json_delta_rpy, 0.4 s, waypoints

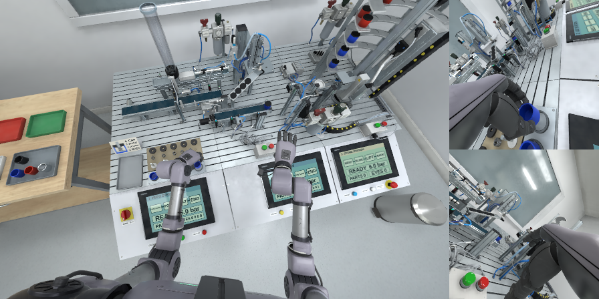R 523 -217 210, 56 -21 -80, 82 -2 57, 96, tips 15 -12 123, 26 105 124, 5 106 125, -16 106 122, -40 102 103. L 431 180 74, 3 -1 -100, -86 51 -3, 33, tips 16 -23 124, 23 -71 125, 5 -71 125, -12 -43 56, -28 -40 51. Base. Camera 216 6 886, 36 4 -93, 11 -99 0

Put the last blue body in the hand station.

{"right": {"rotation": {"roll": -0.1, "pitch": 0.4, "yaw": 0.0}}, "left": {"position": {"x": 0.0, "y": 0.0, "z": -9.7}, "rotation": {"roll": 0.0, "pitch": 0.0, "yaw": 0.4}, "grip": 0.19, "thumb": {"thumb_x": 1.8, "thumb_y": -16.3, "thumb_z": -3.5}, "index": {"index_x": -0.9, "index_y": 9.0, "index_z": -1.9}, "middle": {"middle_x": 0.0, "middle_y": 7.8, "middle_z": -2.9}, "ring": {"ring_x": 0.1, "ring_y": 0.0, "ring_z": -0.1}, "little": {"little_x": 0.2, "little_y": -0.1, "little_z": -0.1}}, "base": {"forward": 0.1, "left": -0.1, "turn_left": 0.0}}
